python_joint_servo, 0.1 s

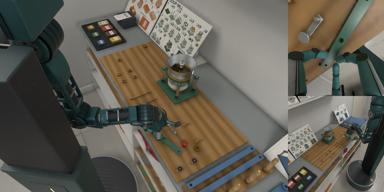R joints 89 -1 110 32 -83 134, 149 -324 28, 3 3 -100, -79 62 -1, 22, tips 0 -33 137, 7 4 136, -15 9 134. Torso joints 716. Base. Camera -348 -338 864, 65 8 -76, 13 -99 0
arm.servo_j([1.549, -0.024, 1.917, 0.551, -1.443, 2.331])
arm.gripper.move(0.022)
arm.move_thumb(0.000, -0.033, 0.137)
arm.move_index(0.007, 0.004, 0.136)
arm.move_middle(-0.015, 0.009, 0.134)
torso.move(0.716)
base.move(0.000, 0.000, 0.000)

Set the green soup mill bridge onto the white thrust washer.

arm.servo_j([1.574, 0.034, 1.904, 0.546, -1.485, 2.323])
arm.gripper.move(0.038)
arm.move_thumb(0.000, -0.038, 0.145)
arm.move_index(0.018, 0.010, 0.136)
arm.move_middle(-0.025, 0.014, 0.135)
